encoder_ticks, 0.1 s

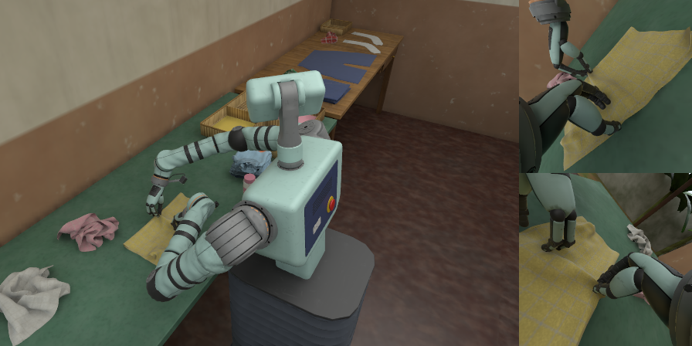R joints 74 24 -73 53 125 -62 -44, 557 6 42, 0 0 -100, 0 100 0, 0, tips 16 32 105, 18 42 105, 3 40 105. L joints 43 21 -61 108 42 -112 111, 427 8 20, 0 0 -100, -100 0 0, 35, tips 12 -16 105, 18 -63 105, 3 -63 105. Torso joints 251. Base. Camera -266 730 1016, 38 -70 -60, -87 -49 2
2896,2317,1219,2656,3473,1346,1553,0,16,32,105,18,42,105,3,40,105,2538,2290,1350,3271,2530,773,3311,35,12,-16,105,18,-63,105,3,-63,105,251,0,0,2048

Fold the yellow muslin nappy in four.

2896,2317,1219,2655,3473,1346,1552,0,17,63,89,16,24,95,5,30,99,2539,2290,1349,3267,2528,779,3309,35,12,-16,104,18,-63,105,3,-63,105,251,0,0,2048
